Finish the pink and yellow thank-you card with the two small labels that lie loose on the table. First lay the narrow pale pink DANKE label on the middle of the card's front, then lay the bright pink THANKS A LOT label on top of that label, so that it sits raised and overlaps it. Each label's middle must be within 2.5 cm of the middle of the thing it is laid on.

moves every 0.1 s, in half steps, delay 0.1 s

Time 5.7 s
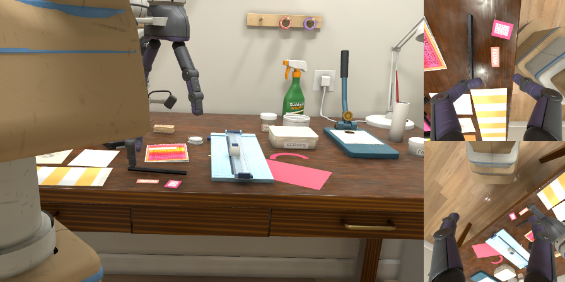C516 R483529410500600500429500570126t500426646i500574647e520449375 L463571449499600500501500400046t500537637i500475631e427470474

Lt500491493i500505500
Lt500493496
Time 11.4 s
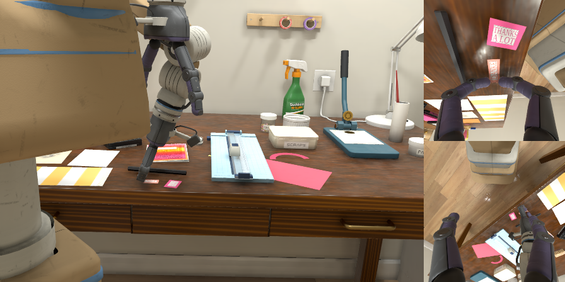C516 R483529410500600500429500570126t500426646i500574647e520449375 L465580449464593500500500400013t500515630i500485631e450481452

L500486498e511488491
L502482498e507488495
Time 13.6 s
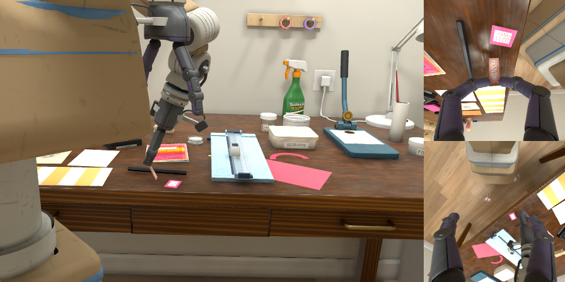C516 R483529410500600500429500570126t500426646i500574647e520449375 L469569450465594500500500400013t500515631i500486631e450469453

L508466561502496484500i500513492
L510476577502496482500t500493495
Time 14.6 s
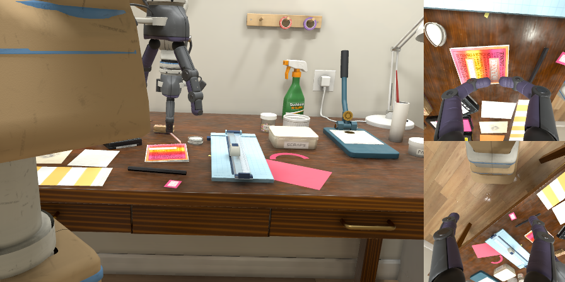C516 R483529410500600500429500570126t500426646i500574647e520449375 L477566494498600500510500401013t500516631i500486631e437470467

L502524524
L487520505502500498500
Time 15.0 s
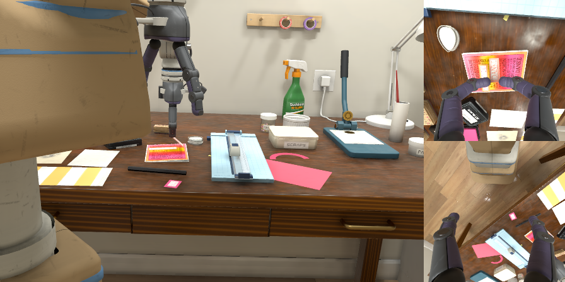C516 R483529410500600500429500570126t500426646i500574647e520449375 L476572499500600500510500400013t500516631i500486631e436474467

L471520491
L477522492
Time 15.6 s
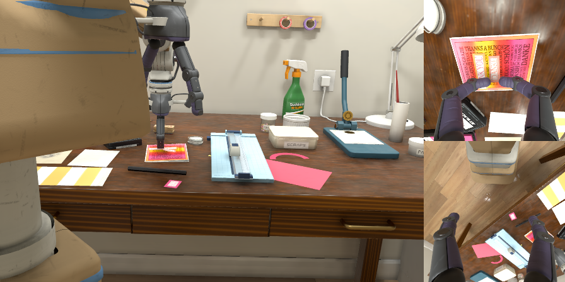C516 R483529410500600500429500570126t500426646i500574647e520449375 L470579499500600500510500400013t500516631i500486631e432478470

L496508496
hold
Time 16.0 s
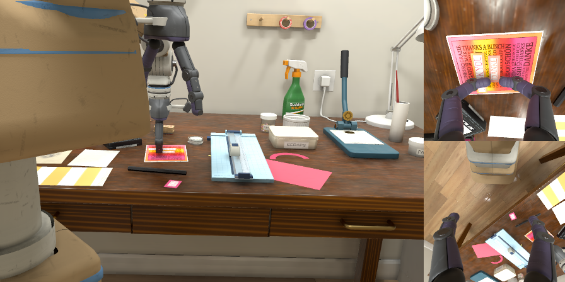C516 R483529410500600500429500570126t500426646i500574647e520449375 L469581499500600500510500400013t500516631i500486631e432479470

hold
hold
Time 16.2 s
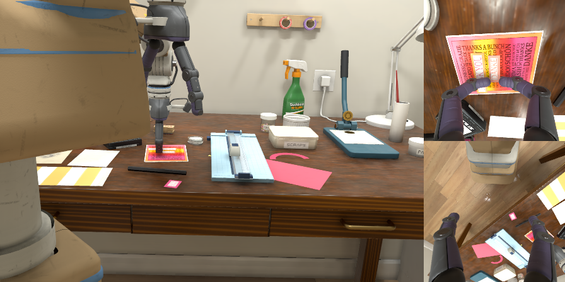C516 R483529410500600500429500570126t500426646i500574647e520449375 L469581499500600500510500400013t500516631i500486631e432479470

L501496494
hold
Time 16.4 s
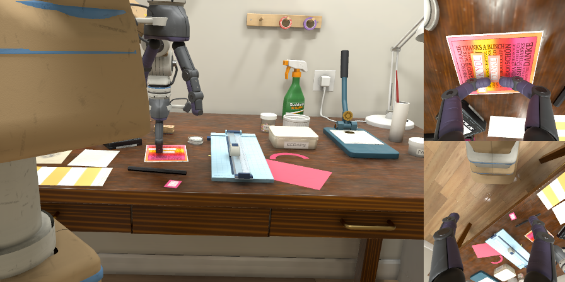C516 R483529410500600500429500570126t500426646i500574647e520449375 L469581499500600500510500400013t500516631i500486631e432479470

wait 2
Lt500497498i500506497
Lt500499500i500501500
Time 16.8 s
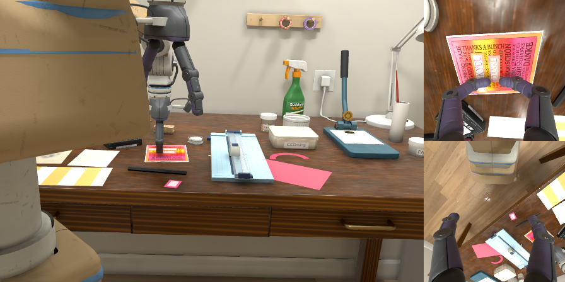C516 R483529410500600500429500570126t500426646i500574647e520449375 L470581499500600500510500400013t500516631i500486631e432479470

Lt500502500i500498500
Lt500505500i500495500
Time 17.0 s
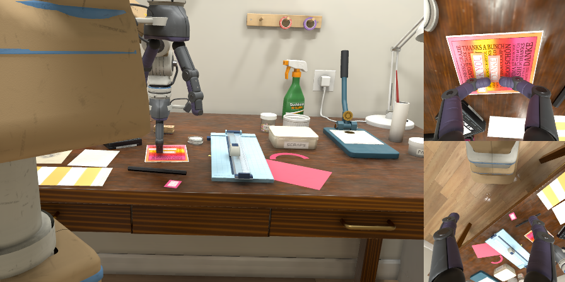C516 R483529410500600500429500570126t500426646i500574647e520449375 L470581499500600500510500400013t500516631i500486631e432479470

Lt500506500i500493500
Lt500504500
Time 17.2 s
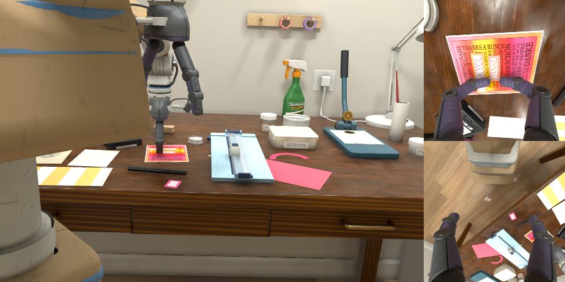C516 R483529410500600500429500570126t500426646i500574647e520449375 L470581499500600500510500400019t500519631i500484631e432479470

Lt500501499i500497499
hold
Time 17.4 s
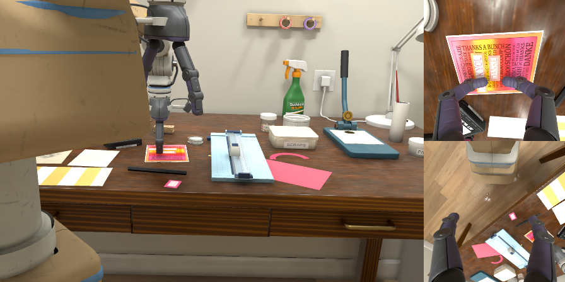C516 R483529410500600500429500570126t500426646i500574647e520449375 L469581499500600500510500400025t500521631i500480631e432479470

hold
hold
L498490496
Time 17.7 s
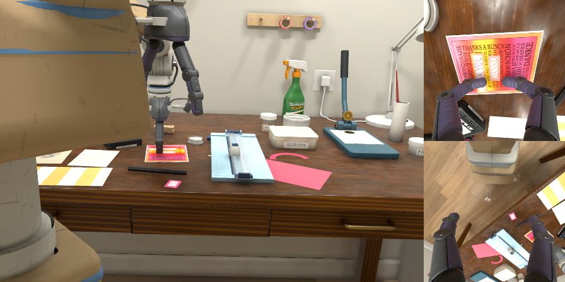C516 R483529410500600500429500570126t500426646i500574647e520449375 L469581499500600500510500400025t500521630i500480630e432479470

L498484496
L499474492
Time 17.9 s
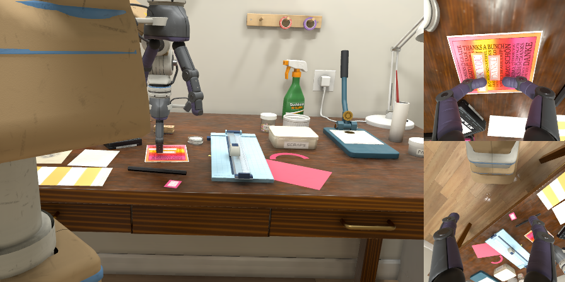C516 R483529410500600500429500570126t500426646i500574647e520449375 L469580498500600500510500400025t500521630i500480630e431477470

L501462486500498500500
L505456470498488502500
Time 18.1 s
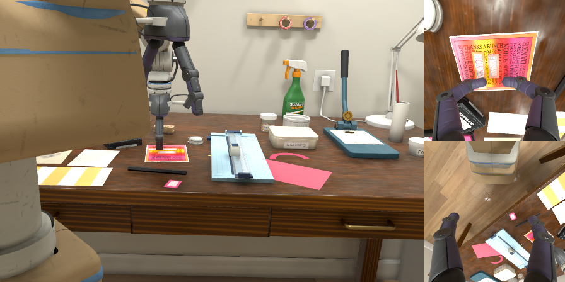C516 R483529410500600500429500570126t500426646i500574647e520449375 L470576497500600501510501401025t500521630i500480630e430474471

L511458449495468506500
L515464435495454508500
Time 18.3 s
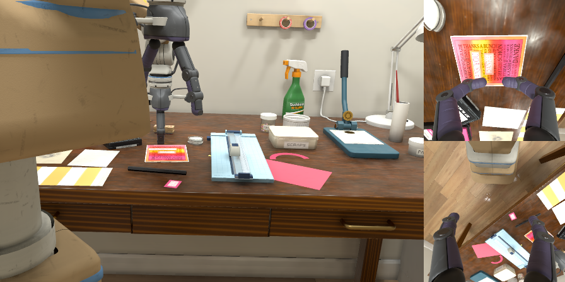C516 R483529410500600500429500570126t500426646i500574647e520449375 L471572493499600499521499402025t500521630i500480630e430471472

L518470425493448507500
L518478425493448507500
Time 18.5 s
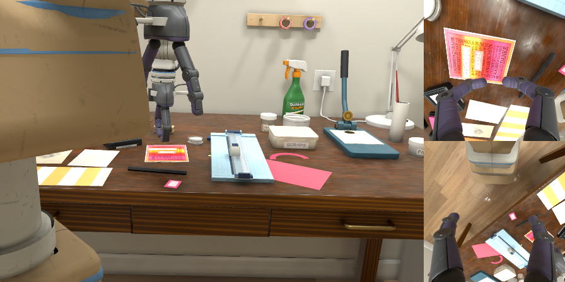C516 R483529410500600500429500570126t500426646i500574647e520449375 L473569485497600497540498408025t500521630i500480630e431469471

L516484425493448507500
L518488423493448507500
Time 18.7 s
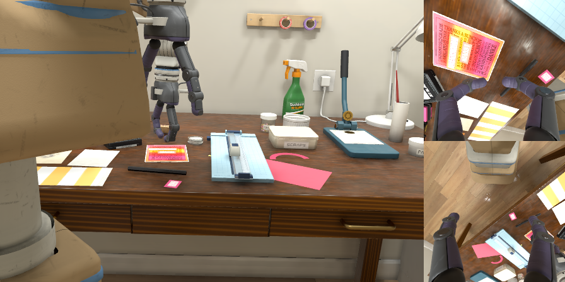C516 R483529410500600500429500570126t500426646i500574647e520449375 L475567477495600493557497418025t500521630i500480630e432470470

L518492421491448507500
L518496421491448507500
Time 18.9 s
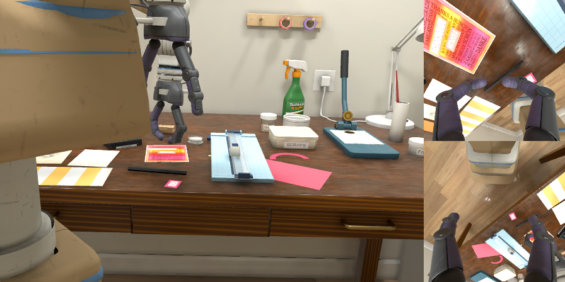C516 R483529410500600500429500570126t500426646i500574647e520449375 L477567468494599490572497431025t500521630i500480630e434471469

L518498423493448507500
L518502423493450507500
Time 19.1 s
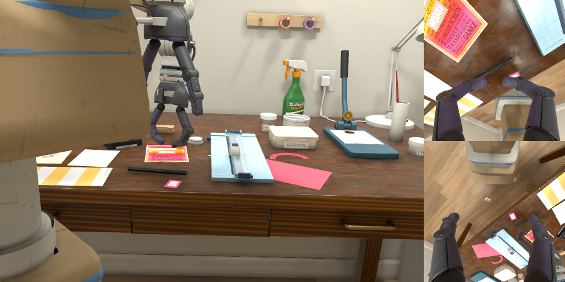C516 R483529410500600500429500570126t500426646i500574647e520449375 L479567460494599486585498447025t500521630i500480630e435473468

L518506425493452507500
L515512433493458505500
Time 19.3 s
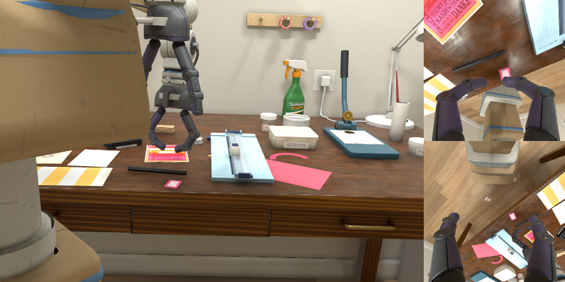C516 R483529410500600500429500570126t500426646i500574647e520449375 L481568452494598482593499464025t500521630i500480630e437476466

L509516449496472504500
L505514466498486502500
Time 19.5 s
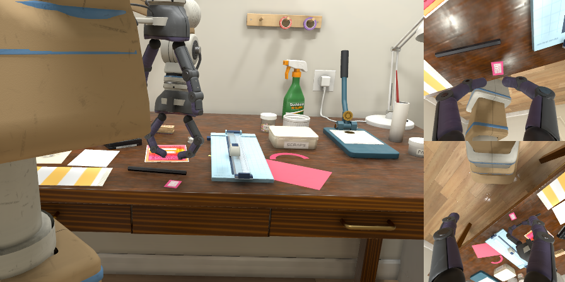C516 R483529410500600500429500570126t500426646i500574647e520449375 L482570446495598480597500474025t500521630i500480630e438478465

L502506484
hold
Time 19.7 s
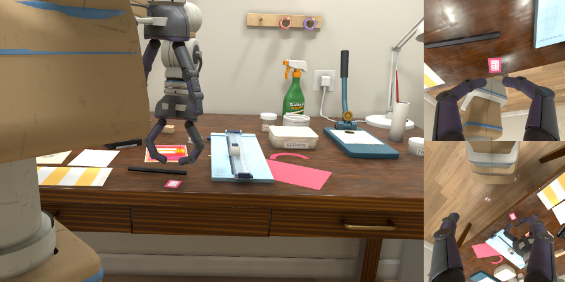C516 R483529410500600500429500570126t500426646i500574647e520449375 L483571445495598480597500476025t500521630i500480630e438479464

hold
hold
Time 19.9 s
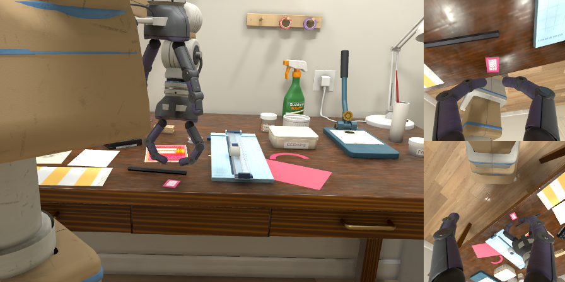C516 R483529410500600500429500570126t500426646i500574647e520449375 L483571445495598480597500476025t500521630i500480630e438479465

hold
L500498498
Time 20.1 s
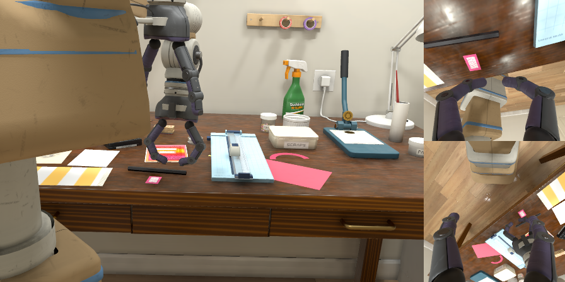C516 R483529410500600500429500570126t500426646i500574647e520449375 L483571445495598480597500476025t500521630i500480630e438479465

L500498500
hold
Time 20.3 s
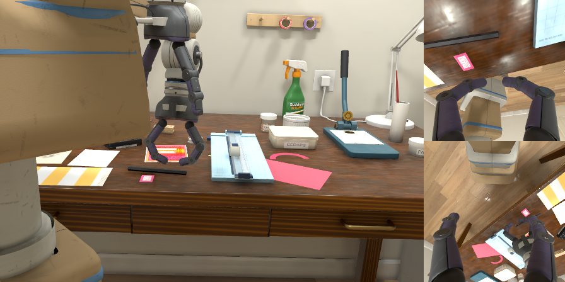C516 R483529410500600500429500570126t500426646i500574647e520449375 L483571445495598480597500476025t500521630i500480630e438479464

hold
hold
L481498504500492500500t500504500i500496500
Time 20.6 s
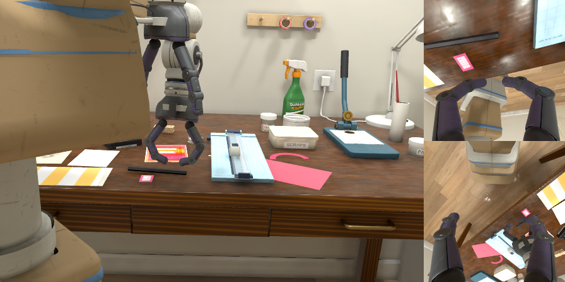C516 R483529410500600500429500570126t500426646i500574647e520449375 L483571445495598480597500476025t500521630i500480630e438479464

L463498512500484500500
L450498519500480500500t500503500i500497500
